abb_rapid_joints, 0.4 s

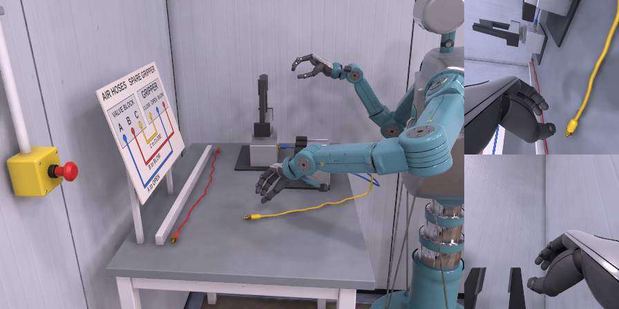R joints 27 16 -2 130 20 -48 43, 555 -189 1212, 75 57 -34, 59 -35 73, 26, tips 15 26 125, 21 67 126, 4 67 125. L joints 54 79 -66 104 86 -20 -55, 531 385 956, 57 19 -80, -46 88 -12, 26, tips 15 -26 124, 22 -67 125, 4 -67 125. Torso joints 332. Base. Camera 199 1455 1520, 34 -87 -36, -94 -35 -5
T_ROB_R: MoveAbsJ [27.1,16.3,-1.6,129.9,20.4,-48.1,42.8], vmax, fine, tool0;
T_ROB_R: g_MoveTo 26.3;
T_ROB_R: Set_thumb [14.7,25.9,124.6];
T_ROB_R: Set_index [21.1,67.1,125.6];
T_ROB_R: Set_middle [4.1,67.3,125.4];
T_ROB_L: MoveAbsJ [54.3,79.3,-66.0,103.8,86.4,-19.5,-54.8], vmax, fine, tool0;
T_ROB_L: g_MoveTo 26.1;
T_ROB_L: Set_thumb [14.6,-26.0,124.1];
T_ROB_L: Set_index [21.6,-66.9,125.2];
T_ROB_L: Set_middle [3.8,-67.2,125.3];
Set_torso [331.9];
Set_base [0.0,0.0,0.0];

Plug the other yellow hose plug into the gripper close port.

T_ROB_R: g_MoveTo 26.2;
T_ROB_R: Set_thumb [14.8,25.9,124.6];
T_ROB_L: MoveAbsJ [60.2,69.8,-64.0,88.1,99.9,-42.0,-61.8], vmax, fine, tool0;
T_ROB_L: Set_thumb [14.8,-25.9,124.1];
T_ROB_L: Set_index [21.6,-67.0,125.2];
T_ROB_L: Set_middle [3.8,-67.1,125.3];
Set_base [0.2,-0.1,0.0];
